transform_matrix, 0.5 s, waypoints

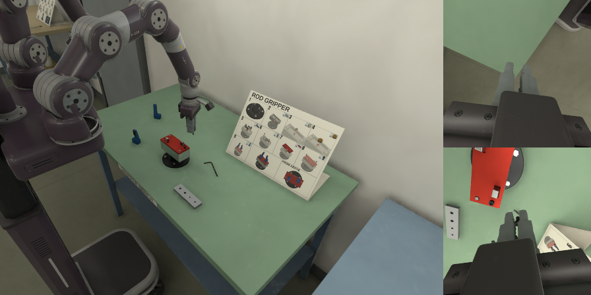R 483 -125 958, 0 0 -100, 86 51 0, 9. L 309 340 1080, 0 -1 -100, -93 -36 1, 13. Base. Camera -70 -892 1602, 54 57 -62, 74 -67 3
right matrix: -0.505 0.863 -0.001 0.483 0.863 0.505 -0.003 -0.125 -0.002 -0.003 -1.000 0.958; gripper: 0.009
left matrix: 0.357 -0.934 -0.002 0.309 -0.934 -0.357 -0.010 0.340 0.009 0.005 -1.000 1.080; gripper: 0.013
base: 0.000 0.000 0.000

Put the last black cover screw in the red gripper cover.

right matrix: -0.893 0.450 -0.002 0.439 0.450 0.893 -0.002 -0.073 0.001 -0.003 -1.000 0.961; gripper: 0.000
left matrix: 0.357 -0.934 -0.002 0.310 -0.934 -0.357 -0.010 0.340 0.008 0.006 -1.000 1.080
